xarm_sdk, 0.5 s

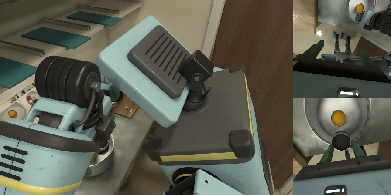R 408 60 984, 0 0 -100, -8 -100 0, 55. L 308 218 1206, 0 -21 -98, -2 -98 21, 110. Base. Camera 129 464 1582, 22 -75 -63, -95 -31 4
right.set_servo_cartesian([407.7, 60.3, 984.5, -180.0, 0.0, -4.5])
right.set_gripper_position(426)
left.set_servo_cartesian([308.2, 218.3, 1205.9, 167.8, -0.5, -1.0])
left.set_gripper_position(850)
base.move(0.0, 0.0, 0.0)

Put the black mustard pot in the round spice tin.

right.set_servo_cartesian([407.0, 57.5, 926.3, -180.0, 0.0, -4.5])
right.set_gripper_position(341)
left.set_servo_cartesian([308.3, 218.1, 1205.9, 167.9, -0.5, -1.0])
base.move(-0.1, -0.1, 0.0)
